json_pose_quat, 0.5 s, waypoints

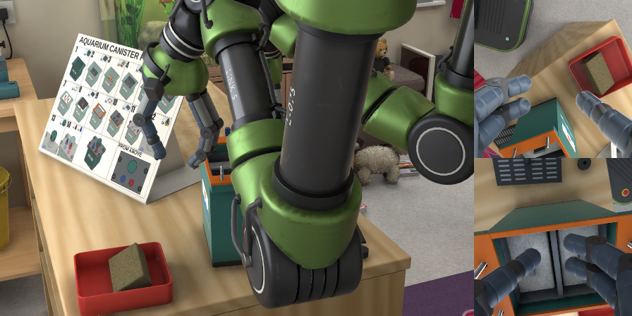R 464 -285 217, -6 4 -100, -65 76 7, 20, tips 0 -20 145, 12 18 147, -12 18 146. L 432 0 291, 0 0 -100, 98 21 0, 40, tips 0 30 146, 12 -28 146, -12 -28 147. Base. Camera -134 695 672, 51 -76 -40, -83 -55 -2
{"right": {"position": [0.464, -0.285, 0.217], "rotation": [0.022, 0.349, -0.937, -0.029], "gripper": 0.020, "thumb": [0.000, -0.020, 0.145], "index": [0.012, 0.018, 0.147], "middle": [-0.012, 0.018, 0.146]}, "left": {"position": [0.432, 0.000, 0.291], "rotation": [0.001, 0.627, 0.779, 0.002], "gripper": 0.040, "thumb": [0.000, 0.030, 0.146], "index": [0.012, -0.028, 0.146], "middle": [-0.012, -0.028, 0.147]}, "base": [0.000, 0.000, 0.000]}

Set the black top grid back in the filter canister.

{"right": {"position": [0.387, -0.383, 0.108], "rotation": [0.001, 0.331, -0.944, -0.004], "thumb": [0.000, -0.020, 0.146], "middle": [-0.012, 0.017, 0.146]}, "left": {"gripper": 0.041}}
